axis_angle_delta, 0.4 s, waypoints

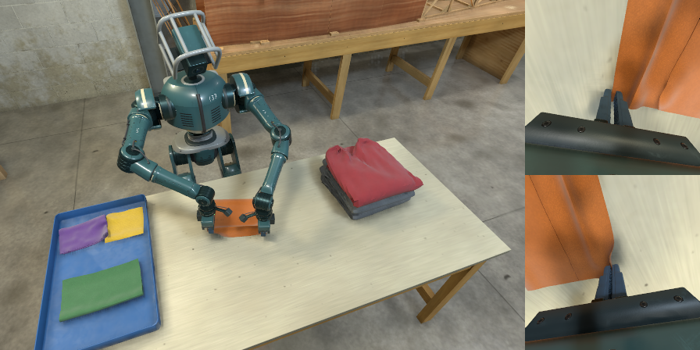R 510 -78 841, 2 -1 -100, 96 -29 2, 2. L 577 131 815, -4 0 -100, -96 29 3, 7. Base. Camera 1325 -137 1938, -67 24 -70, 33 94 0

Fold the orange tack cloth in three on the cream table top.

right position: 0.0 0.0 0.4; rotation: -0.05 -0.99 -0.15 0.4; gripper: 0.5
left position: -0.1 0.0 -0.4; rotation: 0.78 0.59 -0.21 0.2; gripper: 0.5
base: 0.0 0.0 0.0
